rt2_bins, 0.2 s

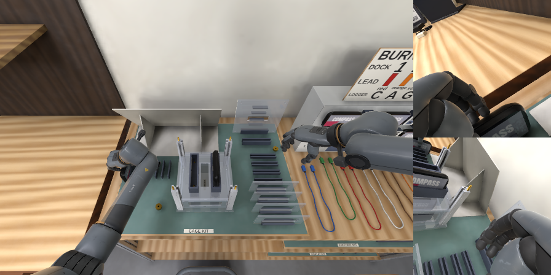R 465 -292 261, 1 0 -100, 77 64 0, 50, tips 17 14 124, 27 80 124, 6 81 125, -16 80 121. L 549 338 72, 21 0 -98, -9 -100 -1, 32, tips 17 -22 124, 26 -71 124, 6 -71 125, -15 -71 121. Base. Head -1 52. Camera 126 -1 775, 62 -1 -78, -1 -100 0

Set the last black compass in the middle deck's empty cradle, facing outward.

0 128 128 128 128 128 128 123 128 128 128 128 128 128 128 128 128 128 128 128 128 128 128 128 128 128 194 128 126 128 128 130 128 128 130 128 129 130 128 128 128 128 128 128
